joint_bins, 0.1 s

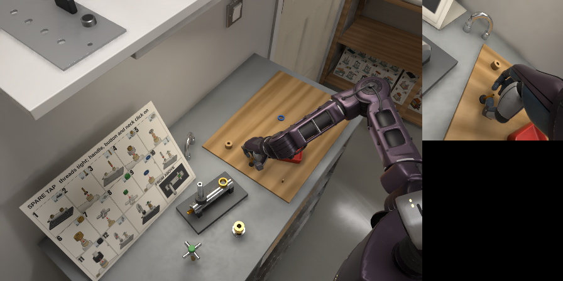R joints 97 54 -117 120 -137 68 -85, 494 -202 32, 0 0 -100, 97 -25 0, 9, tips 14 24 90, 15 55 92, 5 36 62, -8 34 55, -18 33 50. Torso joints 692. Base. Camera 193 365 965, 39 -47 -79, -78 -63 -1

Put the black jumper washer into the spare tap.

128 128 128 128 128 128 128 13 128 131 128 128 123 128 128 128 128 128 128 128 128 128 128 128 128 128 128
